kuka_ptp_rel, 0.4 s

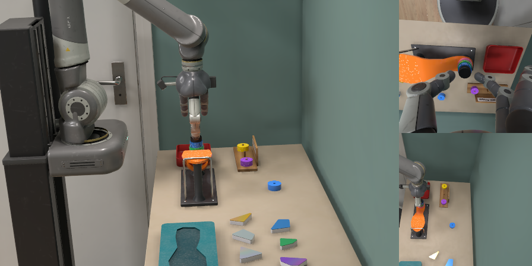R joints 6 -9 5 136 -16 63 -109, 377 -5 151, 0 0 -100, 0 100 0, 43, tips 0 -36 175, 30 124 158, 0 31 177, -30 124 158. Torso joints 656. Camera 374 -1842 755, 1 95 -32, 100 -2 -4

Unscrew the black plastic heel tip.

PTP_REL {A1 -0.04, A2 1.47, A3 -0.04, A4 1.31, A5 0.91, A6 -3.37, A7 1.10}
GRIP(45.8)
SET_thumb({thumb_x 0.0, thumb_y -0.4, thumb_z -0.3})
SET_index({index_x 0.0, index_y 0.5, index_z 1.0})
SET_middle({middle_x 0.0, middle_y 0.2, middle_z 0.1})
SET_ring({ring_x 0.0, ring_y 0.5, ring_z 1.0})
